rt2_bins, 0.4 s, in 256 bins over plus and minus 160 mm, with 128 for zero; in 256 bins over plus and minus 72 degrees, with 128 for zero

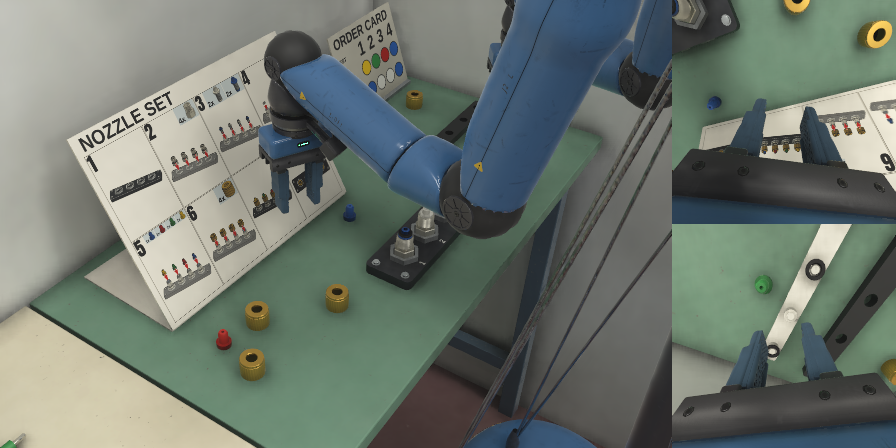R 360 -385 63, 0 1 -100, 81 59 0, 40. L 466 144 123, 0 0 -100, 47 88 0, 40. Base. Camera -109 891 812, 44 -65 -62, -82 -57 1

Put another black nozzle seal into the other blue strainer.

0 130 96 122 128 128 119 148 128 128 128 128 128 128 146 128 128 128
